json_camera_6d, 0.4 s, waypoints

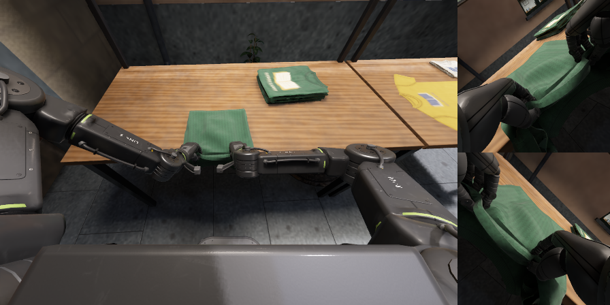R 18 17 622, -5 42 90, -14 -90 41, 0, tips 13 40 102, 18 51 105, 3 48 104, -10 42 101, -23 46 92. L -122 19 617, 15 40 90, -15 91 -38, 0, tips 14 -41 101, 17 -51 105, 3 -47 103, -10 -41 101, -23 -46 92. Base. Head 0 56. Camera 1361, 0 -56 -83
{"right": {"position": [0.018, 0.017, 0.622], "rotation": [-0.989, 0.104, -0.103, -0.138, -0.900, 0.413], "gripper": 0.000, "thumb": [0.013, 0.040, 0.102], "index": [0.018, 0.051, 0.105], "middle": [0.003, 0.048, 0.104], "ring": [-0.010, 0.042, 0.101], "little": [-0.023, 0.046, 0.092]}, "left": {"position": [-0.122, 0.019, 0.617], "rotation": [0.977, 0.082, -0.199, -0.154, 0.911, -0.383], "gripper": 0.000, "thumb": [0.014, -0.041, 0.101], "index": [0.017, -0.051, 0.105], "middle": [0.003, -0.047, 0.103], "ring": [-0.010, -0.041, 0.101], "little": [-0.023, -0.046, 0.092]}, "base": [0.000, 0.000, 0.000], "head": [0.001, 0.978]}

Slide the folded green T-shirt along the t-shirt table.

{"right": {"position": [0.018, 0.013, 0.612], "rotation": [-0.987, 0.115, -0.112, -0.152, -0.898, 0.414], "gripper": 0.010, "thumb": [0.012, 0.027, 0.105], "index": [0.018, 0.051, 0.105], "middle": [0.004, 0.051, 0.106], "ring": [-0.010, 0.052, 0.102], "little": [-0.023, 0.053, 0.092]}, "left": {"position": [-0.122, 0.016, 0.608], "rotation": [0.976, 0.082, -0.200, -0.155, 0.912, -0.380], "gripper": 0.010, "thumb": [0.013, -0.027, 0.105], "index": [0.017, -0.052, 0.106], "middle": [0.003, -0.052, 0.106], "ring": [-0.010, -0.050, 0.102], "little": [-0.023, -0.052, 0.092]}, "base": [0.000, 0.000, 0.000], "head": [0.003, 0.978]}
